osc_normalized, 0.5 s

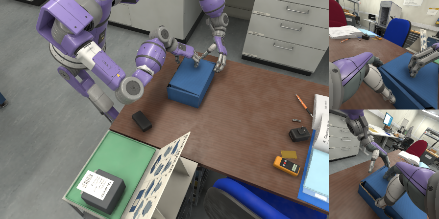R 403 142 848, 2 17 -99, 94 35 8, 68, tips 15 5 124, 21 88 125, 3 89 126, -12 89 122. L 495 210 808, -33 -63 -70, -89 46 0, 92, tips 15 8 124, 21 -99 125, 4 -101 126, -13 -102 122. Base. Camera 768 -765 1771, -29 52 -80, 90 44 -4

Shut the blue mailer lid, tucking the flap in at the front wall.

[-0.004, 0.002, -0.002, -0.010, 0.009, -0.005, -0.38, 0.000, 0.000, 0.000, 0.000, 0.000, 0.000, 0.000, 0.000, 0.000, 0.000, 0.000, 0.000, 0.000, 0.000, 0.000, 0.000, 0.000, 0.000, -0.92, 0.000, 0.000, 0.000, 0.002, -0.014, -0.001, 0.000, 0.000, 0.000, 0.000, 0.000, 0.000, 0.000, 0.000, 0.000]
